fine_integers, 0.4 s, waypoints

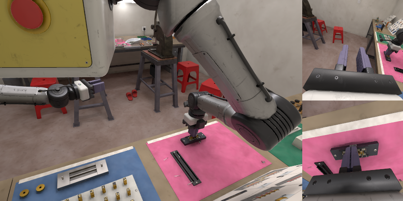R 237 -459 36, 0 0 -100, 32 -95 0, 1. L 371 -43 221, 56 -83 0, -83 -56 0, 24. Base. Camera -339 -189 554, 86 -11 -51, -10 -99 3
23724,-45926,3609,-30970,-5108,-65,65,37128,-4310,22094,16270,-8721,16296,2354,0,0,0

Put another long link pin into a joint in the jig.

23796,-45844,3351,-30968,-5120,-68,0,37137,-4303,22098,16270,-8722,16297,2354,0,0,3
